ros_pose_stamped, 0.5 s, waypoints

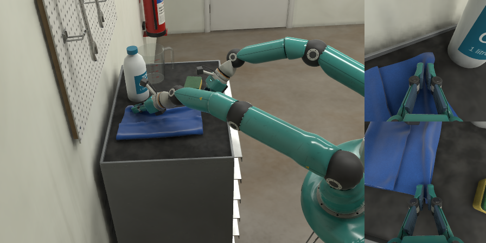R 701 106 981, 33 57 -75, 87 -50 0, 6. L 867 286 980, 83 22 -51, 25 -97 0, 6. Camera -274 1101 1945, 59 -54 -60, -71 -70 -6
right_pose: {position: {x: 0.7012, y: 0.1059, z: 0.9812}, orientation: {x: -0.811, y: -0.468, z: -0.305, w: 0.173}}
right_gripper: {position: 0.0063}
left_pose: {position: {x: 0.8667, y: 0.2861, z: 0.9801}, orientation: {x: -0.863, y: -0.111, z: -0.489, w: 0.064}}
left_gripper: {position: 0.0056}

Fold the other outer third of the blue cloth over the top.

right_pose: {position: {x: 0.6906, y: 0.1164, z: 1.0062}, orientation: {x: -0.752, y: -0.555, z: -0.331, w: 0.132}}
right_gripper: {position: 0.0069}
left_pose: {position: {x: 0.8562, y: 0.2966, z: 1.0051}, orientation: {x: -0.843, y: -0.217, z: -0.493, w: 0.008}}
left_gripper: {position: 0.0068}
